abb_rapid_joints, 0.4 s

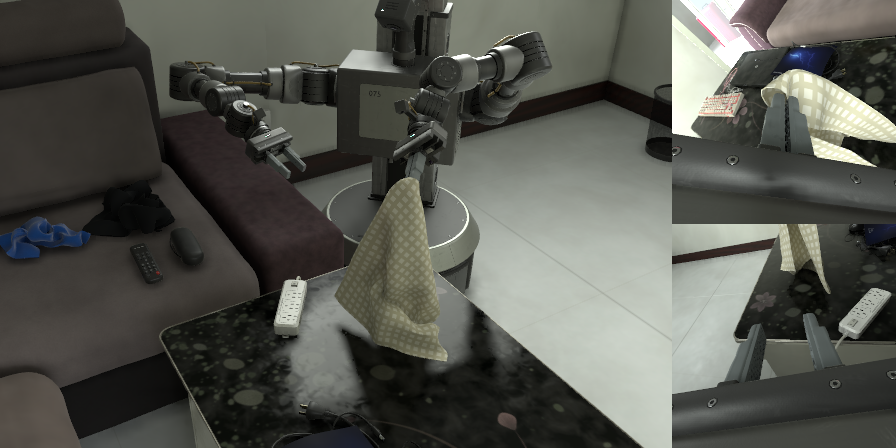R joints 106 62 -96 120 -22 6 -80, 561 -171 224, 48 81 -34, 86 -51 0, 40. L joints 131 16 -119 83 -51 -23 -69, 767 148 349, 94 0 -34, -24 -70 -67, 2. Torso joints 211. Camera 2007 321 1026, -82 -22 -53, -26 97 0
T_ROB_R: MoveAbsJ [106.3,61.7,-96.1,119.7,-22.4,5.8,-80.5], vmax, fine, tool0;
T_ROB_R: g_MoveTo 40.0;
T_ROB_L: MoveAbsJ [131.3,15.5,-118.6,83.0,-50.6,-23.5,-69.3], vmax, fine, tool0;
T_ROB_L: g_MoveTo 1.9;
Set_torso [210.7];

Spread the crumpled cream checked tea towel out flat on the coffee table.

T_ROB_R: MoveAbsJ [102.7,59.2,-95.6,123.2,-17.9,-4.9,-79.5], vmax, fine, tool0;
T_ROB_L: MoveAbsJ [140.8,12.1,-119.0,83.0,-57.0,-18.3,-76.3], vmax, fine, tool0;
T_ROB_L: g_MoveTo 0.4;
